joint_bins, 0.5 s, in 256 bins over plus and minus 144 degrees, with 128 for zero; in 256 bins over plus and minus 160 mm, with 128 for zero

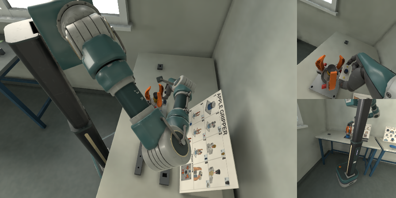R joints 9 62 -42 114 78 -43 -15, 357 -144 977, -23 20 -95, 67 75 0, 34, tips 15 13 124, 15 80 125, 7 45 63, -10 43 56, -22 42 51. Torso joints 914. Base. Camera -13 -571 1653, 32 52 -79, 85 -53 -1

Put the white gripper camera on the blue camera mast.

127 127 128 126 129 130 125 50 128 128 128 128 128 128 128 128 128 128 128 128 128 128 128 128 128 128 128
